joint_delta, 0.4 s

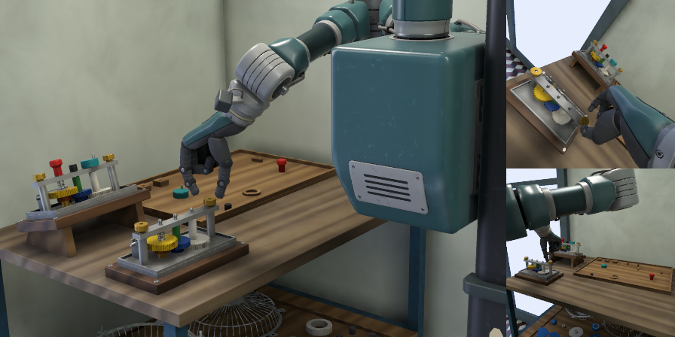R joints 104 38 -105 131 -124 73 -92, 446 -10 110, 0 0 -100, 97 23 0, 18, tips 15 24 124, 15 70 125, 6 44 73, -10 39 64, -21 39 59. Torso joints 631. Camera -474 955 518, 62 -73 -27, -77 -64 -3

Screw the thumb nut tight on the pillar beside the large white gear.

R502545495503511411362501t500500500i500500500m501500501r500501502l500500501
